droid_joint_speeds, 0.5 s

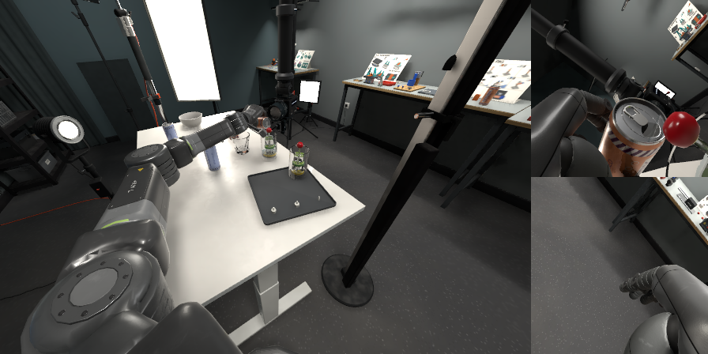R joints 29 110 10 108 108 -82 20, 356 -429 300, 0 0 -100, 100 0 0, 96, tips 15 -12 123, 21 106 124, 4 106 125, -13 107 122, -28 104 102. L joints 84 64 -78 63 25 -20 45, 689 603 146, 60 39 -70, -75 -3 -66, 42, tips 15 -17 124, 24 -73 125, 6 -75 125, -10 -42 56, -22 -41 51. Torso joints 261. Base. Head 39 36. Camera 93 56 462, 59 52 -62, 63 -77 -4

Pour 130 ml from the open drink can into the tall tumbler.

[0.00, 0.00, 0.00, 0.00, 0.00, 0.00, 0.00, 0.00, 0.000, 0.000, 0.000, 0.000, 0.000, 0.000, 0.000, 0.000, 0.000, 0.000, 0.000, 0.000, 0.000, 0.000, 0.000, 0.00, 0.00, 0.00, 0.00, 0.00, 0.00, 0.00, 0.71, 0.000, 0.000, 0.000, 0.000, 0.000, 0.000, 0.000, 0.000, 0.000, 0.000, 0.000, 0.000, 0.000, 0.000, 0.000, 0.000, 0.000, 0.000, 0.000, 0.00, 0.00]
